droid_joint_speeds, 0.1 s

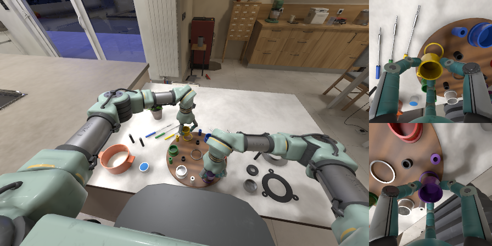R joints 69 25 -91 123 -149 112 49, 358 -68 87, 0 0 -100, -98 -20 0, 43, tips 0 -29 146, 25 15 146, -25 14 146. L joints 80 16 -95 71 -126 95 -54, 578 81 99, 1 0 -100, 15 -99 0, 43, tips 0 30 146, 26 -15 146, -25 -14 145. Torso joints 431. Base. Camera 107 12 666, 67 11 -73, 16 -99 0

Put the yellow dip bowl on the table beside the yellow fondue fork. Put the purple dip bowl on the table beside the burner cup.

[0.00, 0.51, 0.05, 0.34, 0.04, -0.05, -0.02, 0.80, 0.000, 0.000, 0.000, 0.000, 0.000, 0.000, 0.000, 0.000, 0.000, -0.02, 0.63, 0.06, 0.75, -0.11, 0.08, 0.61, 0.80, 0.000, 0.000, 0.000, 0.000, 0.000, 0.000, 0.000, 0.000, 0.000, 0.001, 0.000, 0.000, 0.00]
